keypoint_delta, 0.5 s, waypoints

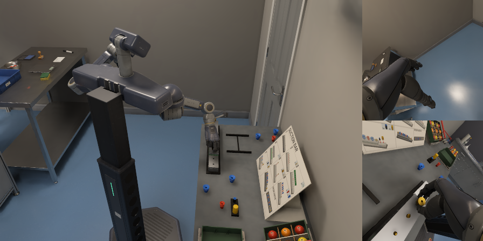R 170 1091 1312, -1 100 1, 20 1 -98, 17, tips 13 30 124, 24 62 126, 6 62 125, -10 42 56, -22 42 51. L -399 839 1809, 0 100 0, -1 0 -100, 96, tips 15 12 123, 21 -106 124, 4 -106 125, -13 -107 122, -28 -104 102. Base. Camera 2023, -1 56 83, 100 2 0

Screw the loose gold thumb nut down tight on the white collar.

R502500499525501479476501522t505514496i498491497m499493498r500500500l500500500 L500500500500500499500500499 B500500500
